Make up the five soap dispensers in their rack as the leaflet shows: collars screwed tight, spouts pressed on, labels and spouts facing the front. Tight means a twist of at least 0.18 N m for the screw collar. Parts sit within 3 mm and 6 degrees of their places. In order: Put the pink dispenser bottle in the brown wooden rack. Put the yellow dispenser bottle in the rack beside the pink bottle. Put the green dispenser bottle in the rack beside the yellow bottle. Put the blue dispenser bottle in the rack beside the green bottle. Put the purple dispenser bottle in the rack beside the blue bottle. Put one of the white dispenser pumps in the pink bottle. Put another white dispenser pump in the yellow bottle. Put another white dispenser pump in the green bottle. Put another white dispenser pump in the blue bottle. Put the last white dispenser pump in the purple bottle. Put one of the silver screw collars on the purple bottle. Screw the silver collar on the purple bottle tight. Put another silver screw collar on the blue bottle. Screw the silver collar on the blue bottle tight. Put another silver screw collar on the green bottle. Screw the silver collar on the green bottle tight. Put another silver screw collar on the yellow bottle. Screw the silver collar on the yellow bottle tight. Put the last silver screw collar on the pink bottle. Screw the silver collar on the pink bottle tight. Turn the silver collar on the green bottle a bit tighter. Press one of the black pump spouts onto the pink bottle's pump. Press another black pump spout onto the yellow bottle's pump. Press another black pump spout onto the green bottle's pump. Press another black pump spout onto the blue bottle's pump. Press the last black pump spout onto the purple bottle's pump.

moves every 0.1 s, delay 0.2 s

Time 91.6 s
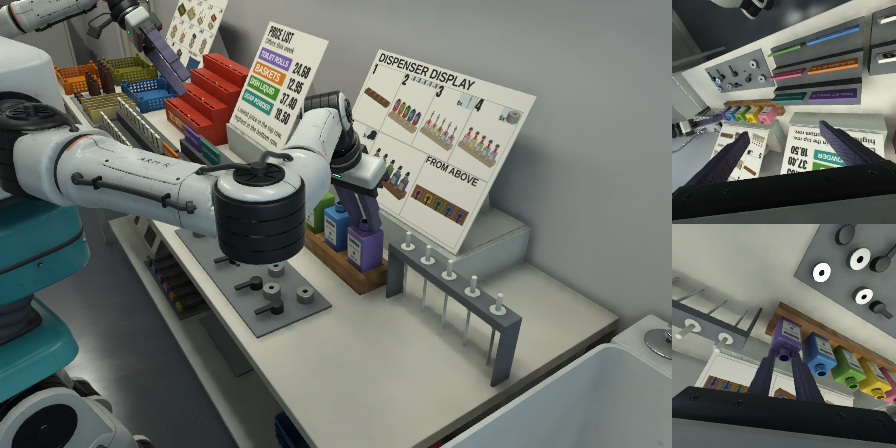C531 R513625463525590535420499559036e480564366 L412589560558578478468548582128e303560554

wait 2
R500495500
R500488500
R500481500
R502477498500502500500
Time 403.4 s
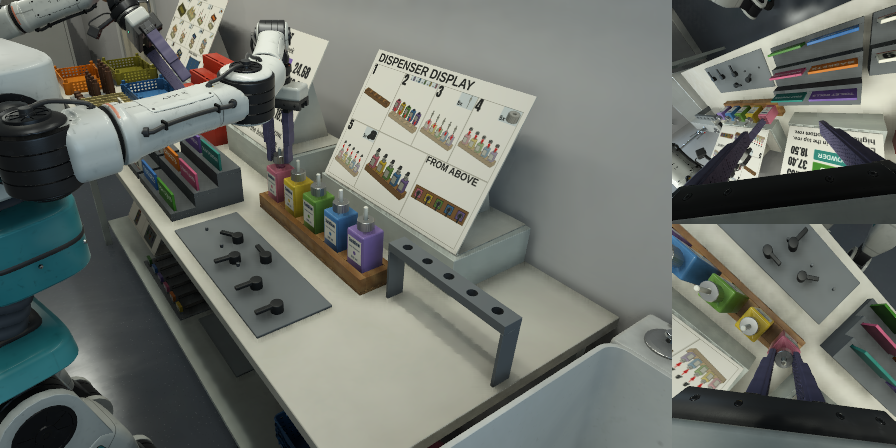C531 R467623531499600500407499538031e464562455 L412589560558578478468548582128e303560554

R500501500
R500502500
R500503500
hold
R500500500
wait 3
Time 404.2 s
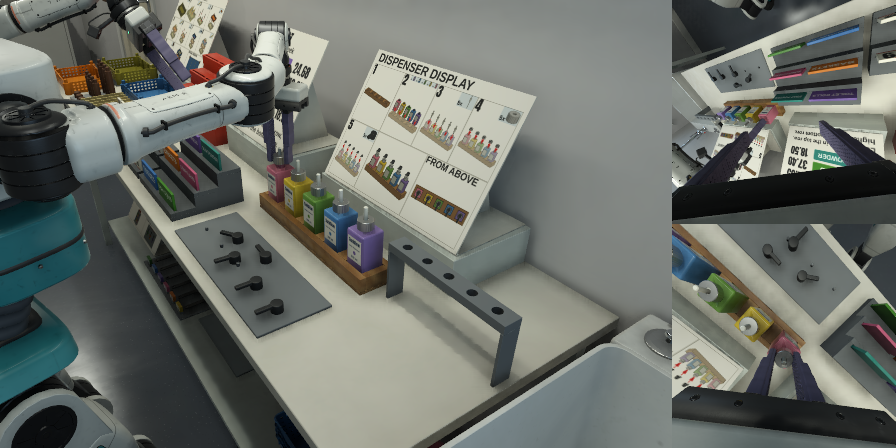C531 R467623531499600500407499538031e464562455 L412589560558578478468548582128e303560554

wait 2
R500500500500508500500
R499501500500526500500
R499501500500540500500
R500502499500544501500
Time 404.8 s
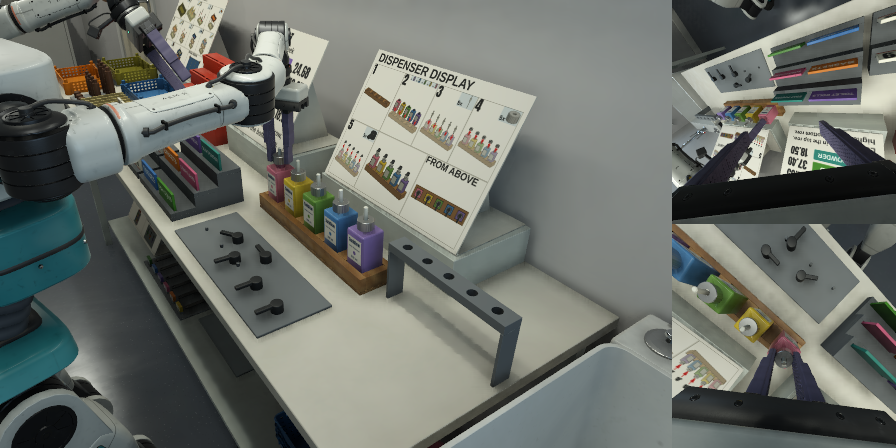C531 R467623531499600500412499548031e464562455 L412589560558578478468548582128e303560554

R500502500500545501500
R500502500499545501500
R500501500499544500500
R500501499500544500500
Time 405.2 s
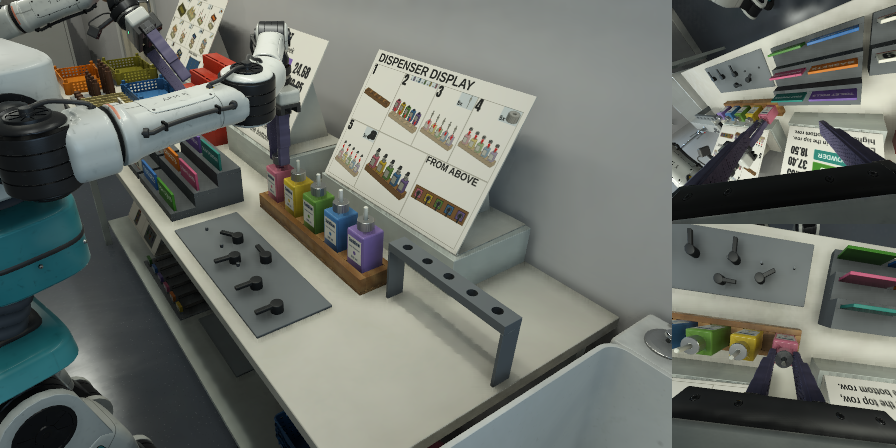C531 R467623531499600501470499595031e464562456 L412589560558578478468548582128e303560554

R500501499500545500500
R500501500500545501500
R500502500499545501500
R500501500499545500500
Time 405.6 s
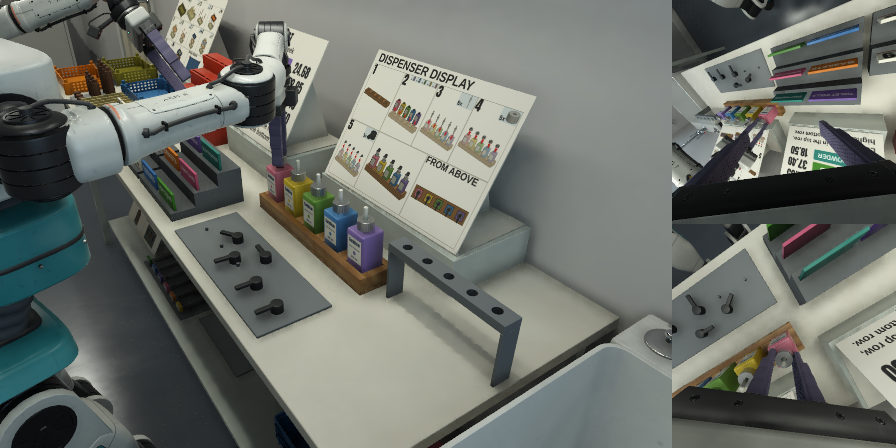C531 R468623531499600501537499593031e464563455 L412589560558578478468548582128e303560554

R500501499500545500500
R500501499500544500500
R500501500499544501500
R500501500499545501500
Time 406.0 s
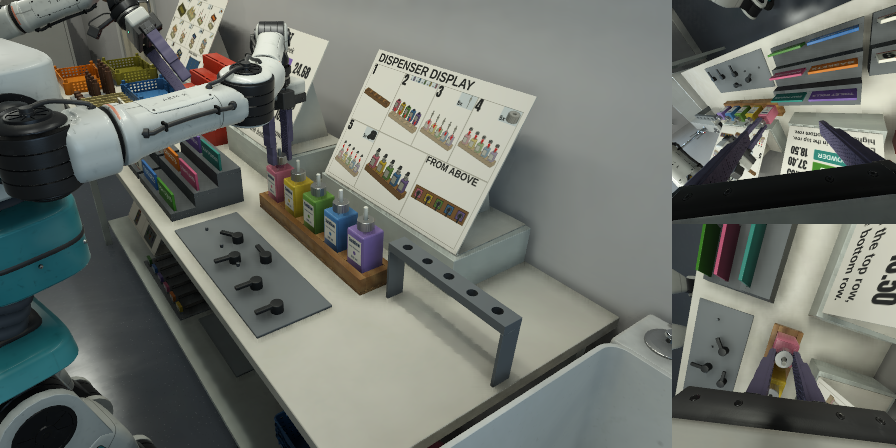C531 R468623530500600502583499555031e464563455 L412589560558578478468548582128e303560554

R500501499500545500500
R500501499500545500500
R500501500499545501500
R500501500499544501500
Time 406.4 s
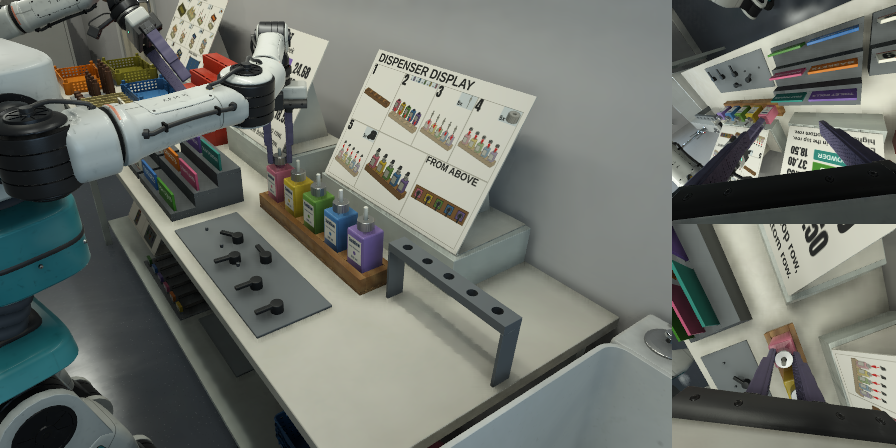C531 R467623530500600501598500481031e464563455 L412589560558578478468548582128e303560554

R500501500499544500500
R500501499500545500500
R500501499500545500500
R500501500500545501500
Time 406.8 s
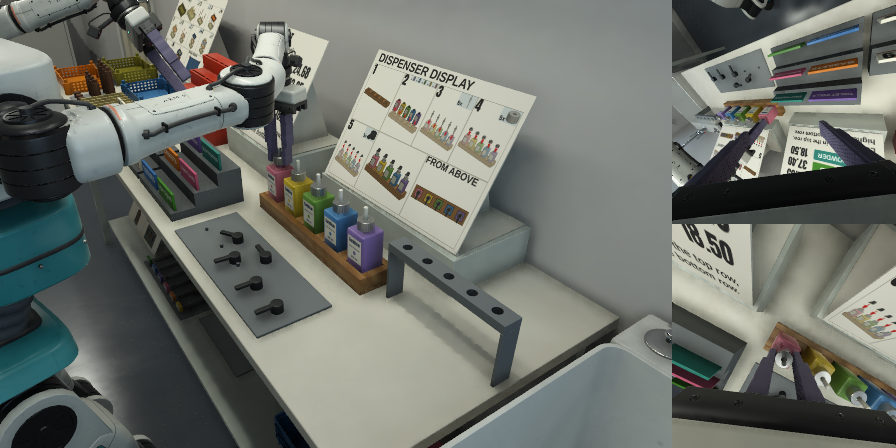C531 R467623530501600500564500423031e464563456 L412589560558578478468548582128e303560554

R500501500499545501500
R500501500499544500500
R500501500499544500500
R500501499500545500500
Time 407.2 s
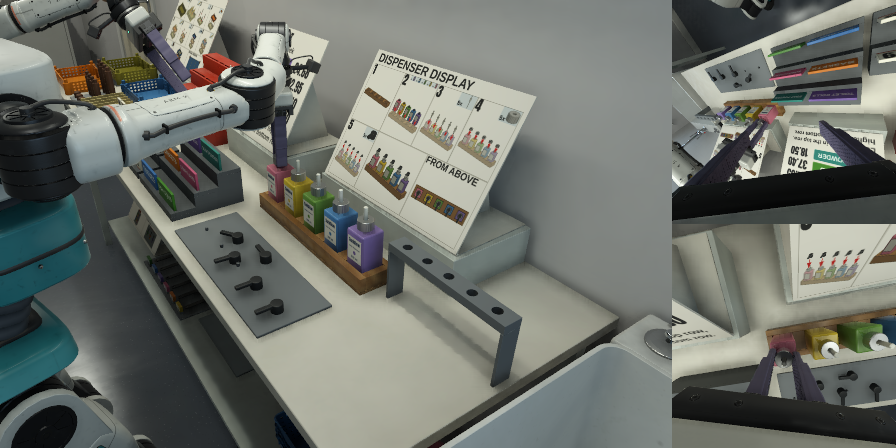C531 R467624530500600500509500400031e464564456 L412589560558578478468548582128e303560554

R500501499500545500500
R500501500499545500500
R500501500499545500500
R500501499500544500500
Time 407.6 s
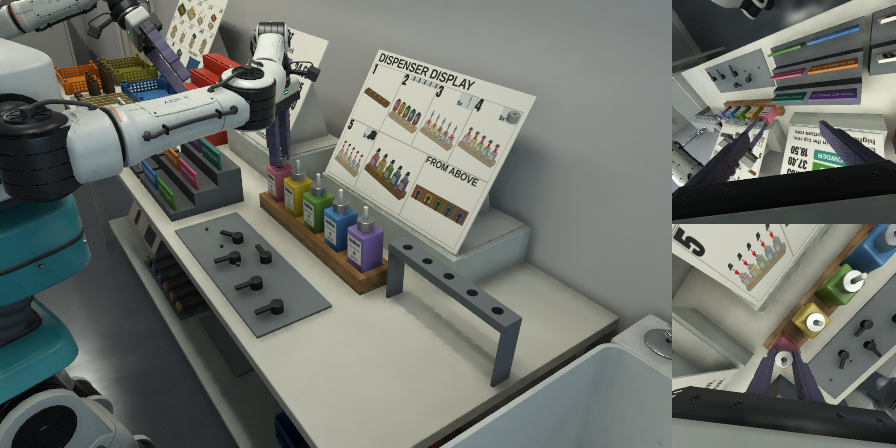C531 R467624531500600500436499423031e464564456 L412589560558578478468548582128e303560554

R500501499500539500500
R500501499500522501500
hold
R500501500499501500500
